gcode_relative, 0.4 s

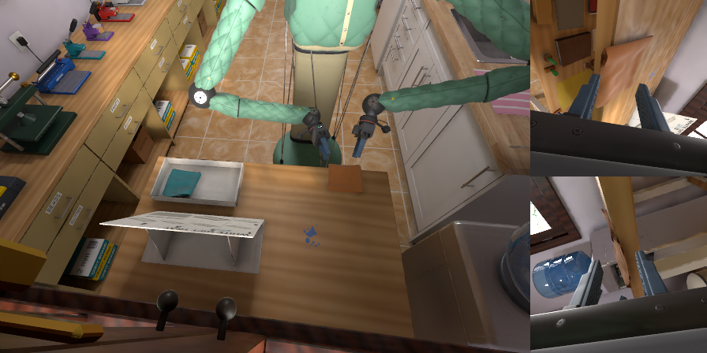R 497 34 8, 93 35 -13, -14 0 -99, 43. L 520 149 49, 79 -23 -57, 58 -5 82, 47. Base. Camera 1157 -110 868, -52 -11 -85, -12 99 -5

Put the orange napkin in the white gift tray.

T2 G91 G1 X-11.0 Y11.4 Z-18.0 A-2.2 B-12.8 C-2.3 S46.5
